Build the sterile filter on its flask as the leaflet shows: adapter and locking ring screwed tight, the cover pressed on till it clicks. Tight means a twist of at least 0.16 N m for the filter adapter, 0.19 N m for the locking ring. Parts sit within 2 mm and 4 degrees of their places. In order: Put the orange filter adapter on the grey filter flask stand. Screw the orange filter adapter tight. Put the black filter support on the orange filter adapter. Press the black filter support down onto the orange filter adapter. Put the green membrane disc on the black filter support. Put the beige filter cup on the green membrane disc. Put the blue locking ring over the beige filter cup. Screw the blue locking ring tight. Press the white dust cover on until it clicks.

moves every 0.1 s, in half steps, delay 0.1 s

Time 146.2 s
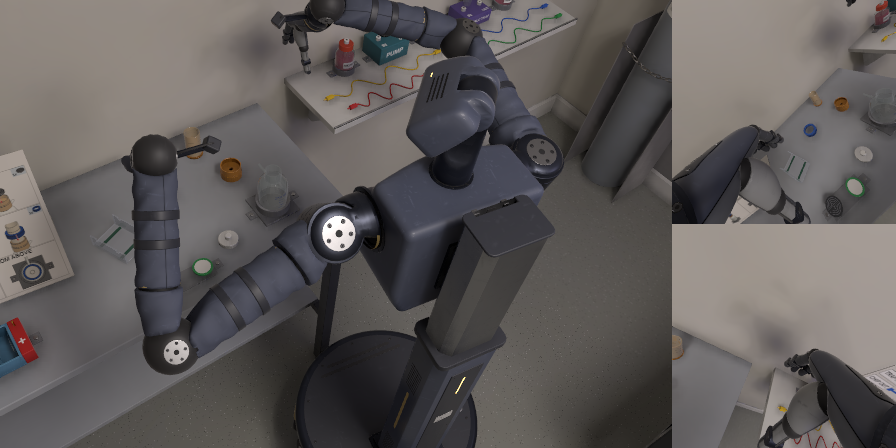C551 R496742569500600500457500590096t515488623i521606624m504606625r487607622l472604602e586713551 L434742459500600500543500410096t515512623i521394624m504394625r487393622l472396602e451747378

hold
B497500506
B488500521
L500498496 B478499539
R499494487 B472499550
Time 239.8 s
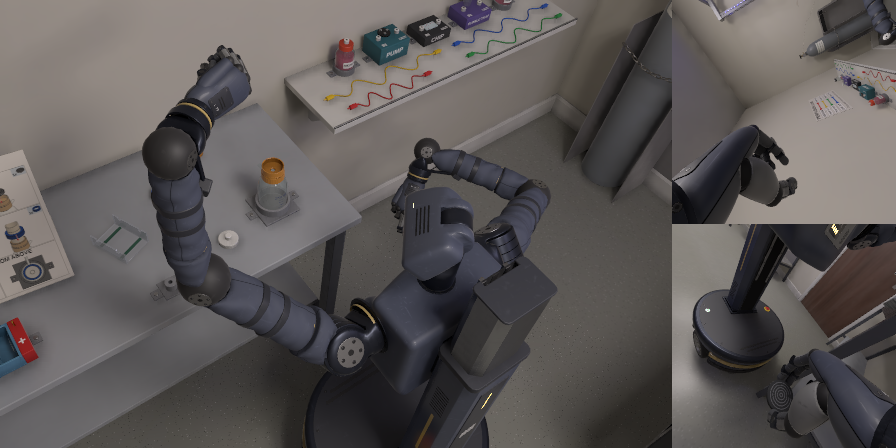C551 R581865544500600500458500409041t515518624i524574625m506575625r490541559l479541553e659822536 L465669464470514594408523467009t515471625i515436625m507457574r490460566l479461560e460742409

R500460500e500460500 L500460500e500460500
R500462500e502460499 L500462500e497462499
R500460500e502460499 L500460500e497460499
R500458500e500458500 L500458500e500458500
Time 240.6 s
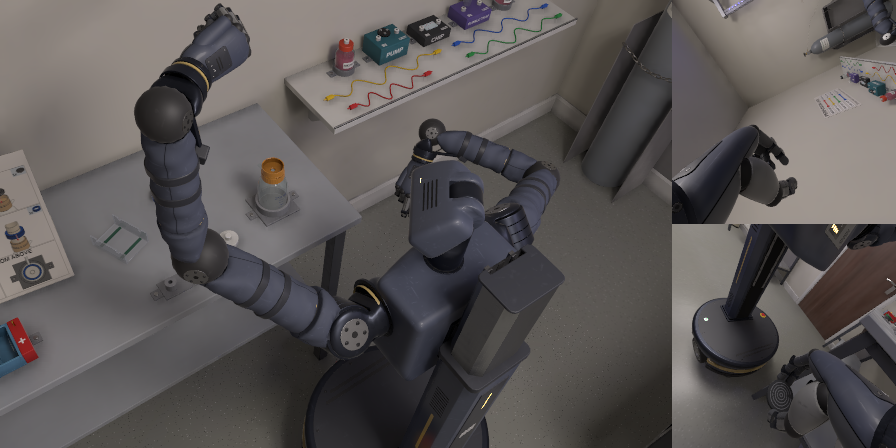C551 R581847544500600500458500409041t515518624i524574625m506575625r490541559l479541553e659804536 L465651464470514594408523467009t515471625i515436625m507457574r490460566l479461560e460724409

R500458500e500460500 L500460500e500460500
R500460500e500460500 L499460498e500460500
R500462500e500460500 L500460500e500460500
R500462500e500462500 L500462500e498462501
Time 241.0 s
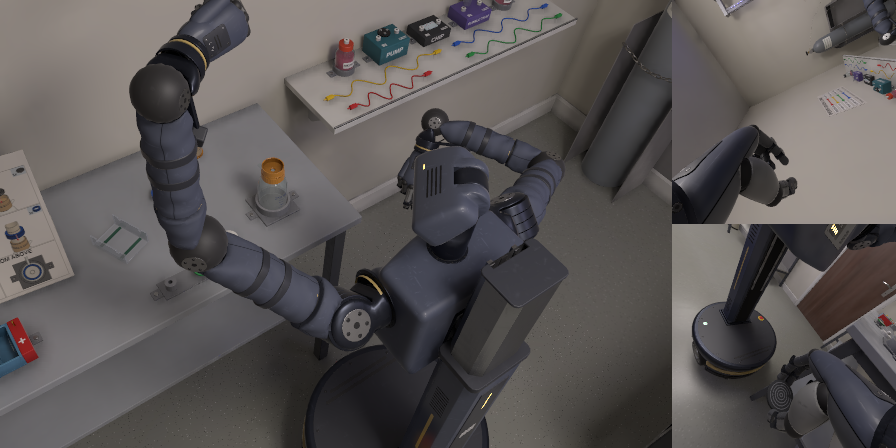C551 R581838544500600500458500409041t515518624i524574625m506575625r490541559l479541553e659795536 L465642464470514594408523467009t515471625i515436625m507457574r490460566l479461560e460715409

R500460500e500462500 L500460500e500460500
R499462498e500462500 L500462500e497462499
R500466500e500462500 L502466499e493468499
R500474500e501464497 L499474498e488474498
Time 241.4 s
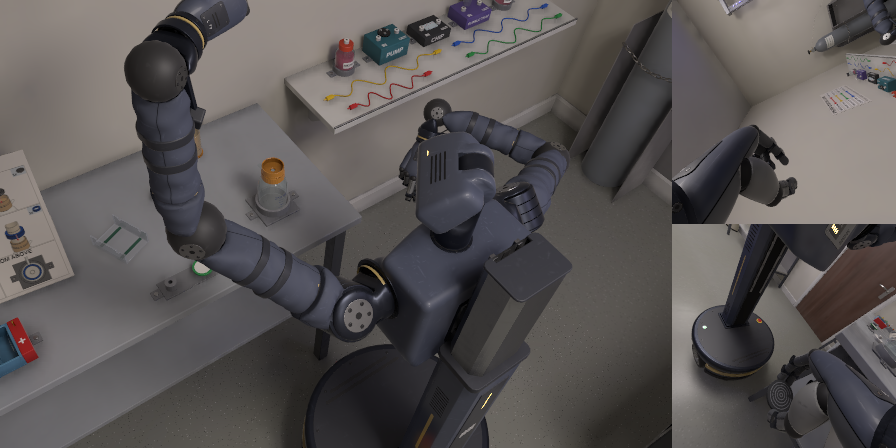C551 R581830544500600500458500409041t515518624i524574625m506575625r490541559l479541553e659786536 L465634464470514594408523467009t515471625i515436625m507457574r490460566l479461560e460707409

R500480500e502474499 L497480499e493480499
R500486500e500486500 L500486500e499486498
hold
hold
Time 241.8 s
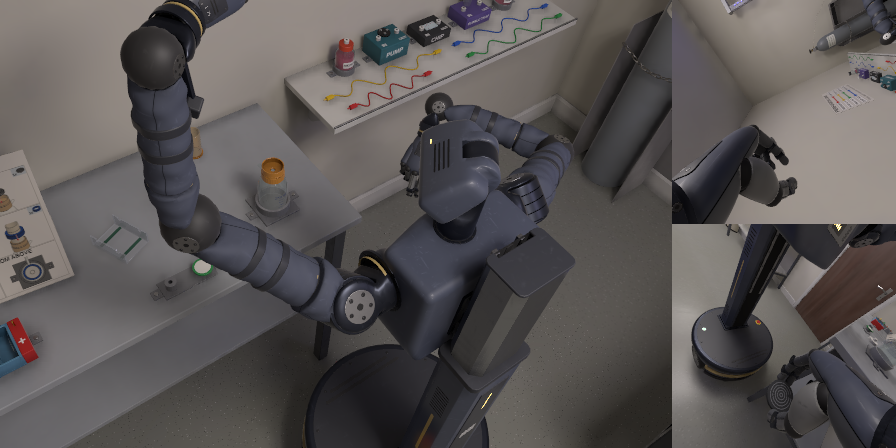C551 R581825544500600500458500409041t515518624i524574625m506575625r490541559l479541553e659781536 L465629464470514594408523467009t515471625i515436625m507457574r490460566l479461560e458702408

hold
hold
R500490500 L492512506498500501500
R500480500 L484530513494502500500
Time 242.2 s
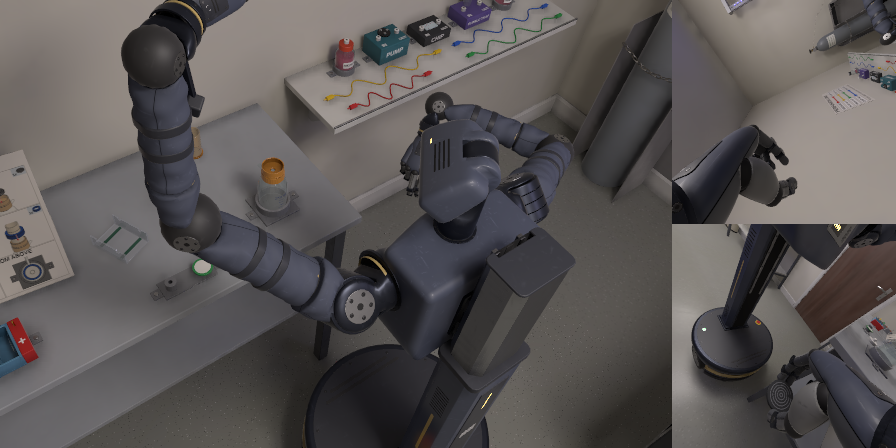C551 R581825544500600500458500409041t515518624i524574625m506575625r490541559l479541553e659781536 L465629464470514594408523467009t515471625i515436625m507457574r490460566l479461560e458702408

R499464498 L470556523486502497500
R497448499 L461578531481502495500
R495424498 L457592533474504494500
R490404497500502500500t499506499i499497500m500497500 L456600531467506494500
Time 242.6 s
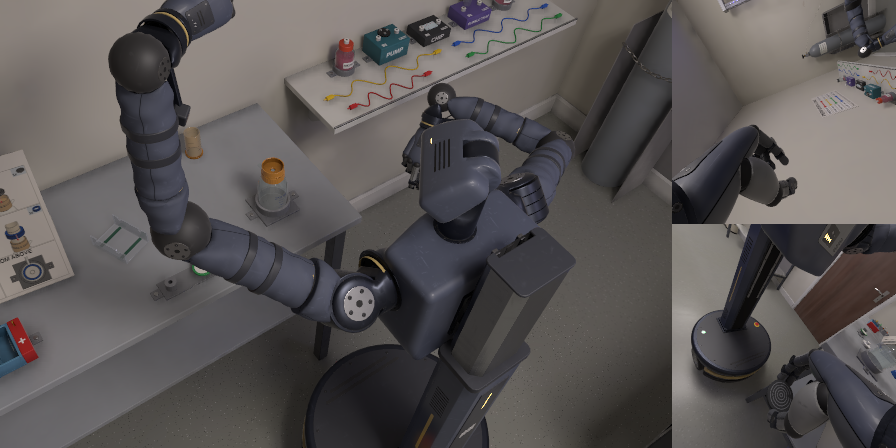C551 R581816544500600500458500409041t515518624i524574625m506575625r490541559l479541553e659779537 L458643470472525593408521466009t515471625i515436625m507457574r490460566l479461560e454709409

R485394495 L461602527461508494500e484530502
R482392492 L466602523458508493500
R475394491500502500500 L470602517456506494500
R468396490e451466533 L473602513456506492500
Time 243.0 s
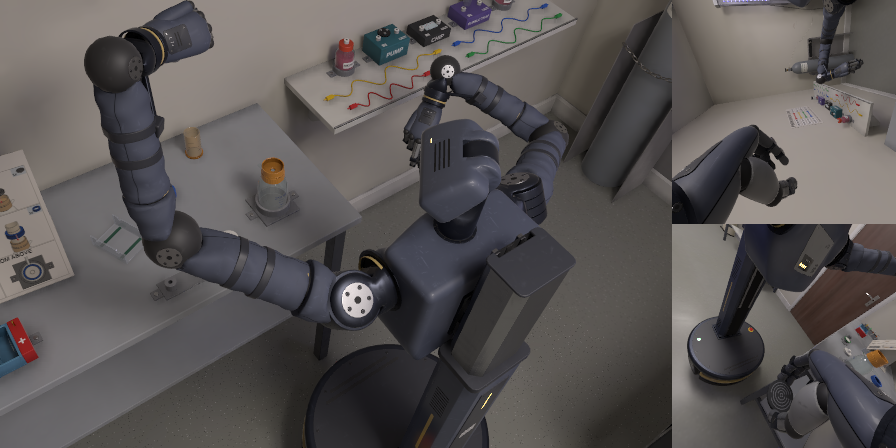C551 R578793542500600500457500410041t514518624i523574626m506575626r490541559l479541553e654774541 L450667475478552583407515466009t515471625i515436625m507457574r490460566l479461560e449716410

R458400487e443460534 L477602512453508491500
R450404484499502498500e440448533 L480604508453508491500
R440412481e435444531 L482604503454506493500e491522495
R433418478500502500500 L485604500454506493500e493518488
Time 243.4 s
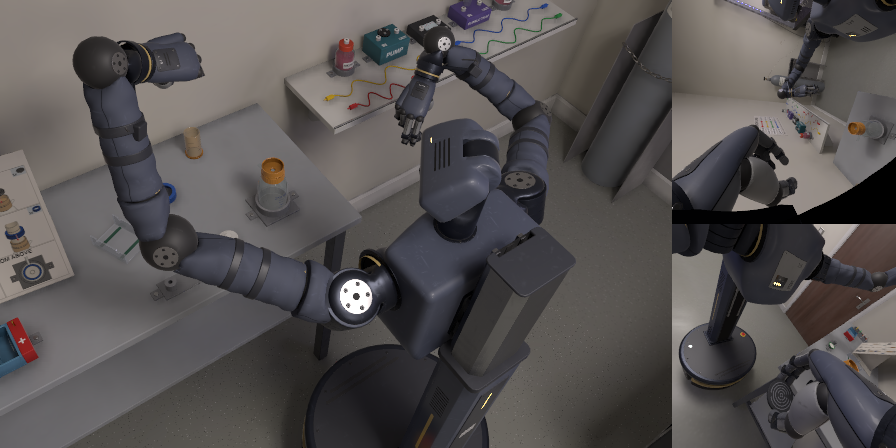C551 R568771539500600500456500410041t514518624i523574626m506575626r490541559l479541553e642765548 L446691476486578561406510467009t515471625i515436625m507457574r490460566l479461560e447722413

R424426473e420450522 L490604496456508492500e492520486
R417436471498504501500t501506499e422444515 L491608495456508492500e491524489
R409448473 L493610494458506493500e492524480
R404460470501502502500 L496612491460506493500e492524475
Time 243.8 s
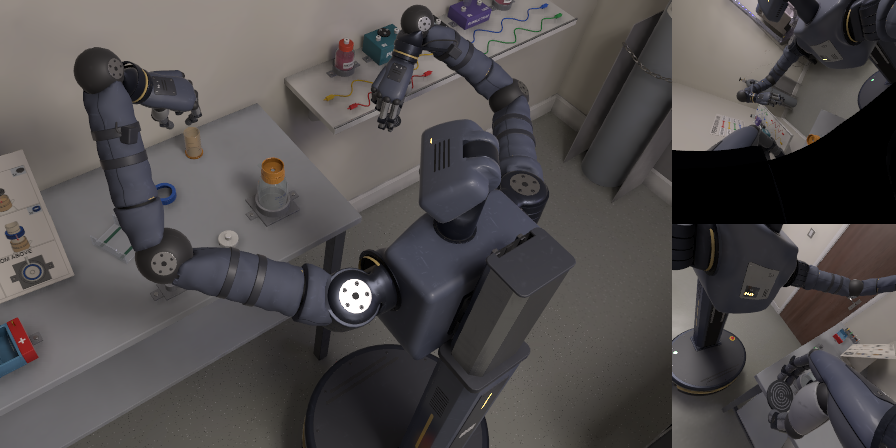C551 R551756534501600499454500411041t514518624i523574626m506575626r490541559l479541553e625753553 L444715474493594532405504469009t515471625i515436625m507457574r490460566l479461560e445727409

R400472467501502502500 L498614486463506494500e491534478
R399480464501502502500 L501618482467506494500e489544479
R397492464 L505622481474504495500e490550470
R398498466501502502500 L509624479481502495500e492550460
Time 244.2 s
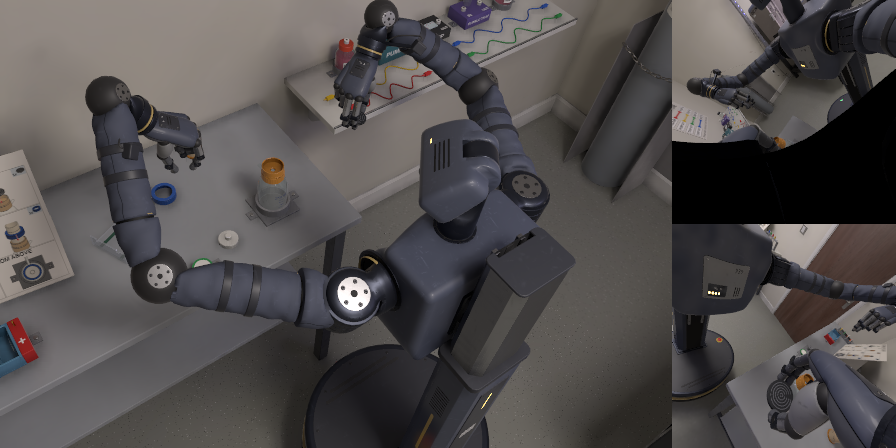C551 R529750526501600500453500412041t515518624i523574626m506575626r490541559l479541553e604746553 L444741470499600507404500473009t515471625i515436625m507457574r490460566l479461560e443735404

R398508466501504502500 L509626475488502498500e497548450
R398516466 L511626474
R399528466501502502500 L513624473
R403534469 L512620478
